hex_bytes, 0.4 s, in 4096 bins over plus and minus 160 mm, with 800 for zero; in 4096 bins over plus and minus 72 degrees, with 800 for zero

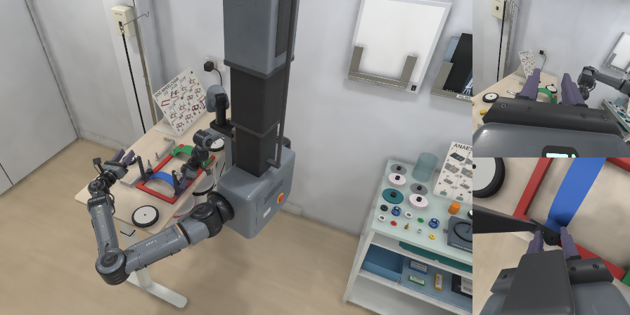R -287 1290 1275, -50 86 -8, -16 0 99, 37. L -483 987 1159, 34 -13 93, 92 -16 -36, 43. Base. Camera 2228, 0 66 75, 100 1 0

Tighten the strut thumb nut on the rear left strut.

7F87F08019A380052A9B880080080080080080089C800800800
